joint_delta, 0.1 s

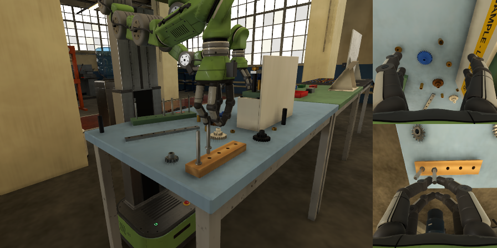R joints 9 47 18 33 139 121 40, 673 -288 990, 0 0 -100, 0 100 0, 4, tips 19 -10 147, 18 10 147, -18 6 145, -18 -5 146. L joints 11 -36 77 75 110 160 -81, 406 260 1009, 0 0 -100, 100 0 0, 126, tips 18 74 147, 18 -74 147, -18 -74 147, -18 74 147. Torso joints 807. Base. Camera 965 -683 1118, -68 68 -27, 72 70 -3

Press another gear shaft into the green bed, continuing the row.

R497446570527458571461496t500514494i500478489m500483491r500517491 L500499501501500500500500
